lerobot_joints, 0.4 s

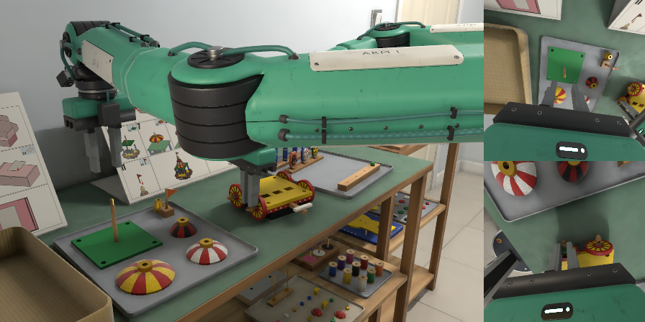R joints 88 -3 -103 67 -87 77 -2, 616 126 53, 0 1 -100, 95 -31 0, 11. L joints 85 34 -76 55 80 -97 8, 769 358 169, 0 0 -100, -19 -98 0, 30. Torso joints 625. Base. Camera 130 815 436, 56 -76 -33, -81 -59 0
{"right_j1.pos": 87.6, "right_j2.pos": -2.9, "right_j3.pos": -102.6, "right_j4.pos": 67.1, "right_j5.pos": -87.4, "right_j6.pos": 76.8, "right_j7.pos": -2.3, "right_grip.pos": 10, "left_j1.pos": 85.2, "left_j2.pos": 34.2, "left_j3.pos": -76.0, "left_j4.pos": 54.6, "left_j5.pos": 79.9, "left_j6.pos": -96.9, "left_j7.pos": 8.3, "left_grip.pos": 27, "t1.pos": 624.9, "forward.pos": 0.0, "left.pos": 0.0, "turn_left.pos": 0.0}

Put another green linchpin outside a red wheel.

{"right_j1.pos": 87.1, "right_j2.pos": -3.1, "right_j3.pos": -102.9, "right_j4.pos": 66.6, "right_j5.pos": -87.7, "right_j6.pos": 76.5, "right_j7.pos": -2.5, "right_grip.pos": 0, "left_j1.pos": 85.2, "left_j2.pos": 34.2, "left_j3.pos": -76.0, "left_j4.pos": 54.6, "left_j5.pos": 79.9, "left_j6.pos": -96.9, "left_j7.pos": 8.3, "left_grip.pos": 27, "t1.pos": 624.9, "forward.pos": -0.1, "left.pos": -0.1, "turn_left.pos": 0.0}
